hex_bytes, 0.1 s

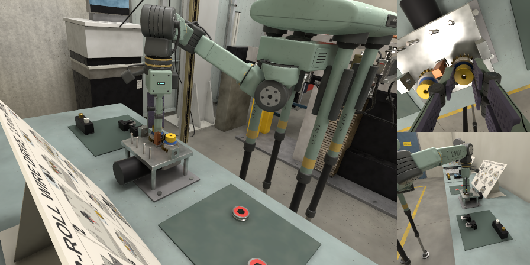R -86 264 588, 0 100 0, -31 0 95, 24. Base. Camera 390, 4 43 90, 100 -9 0

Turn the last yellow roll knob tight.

8008008008107FDA9AE59800800800
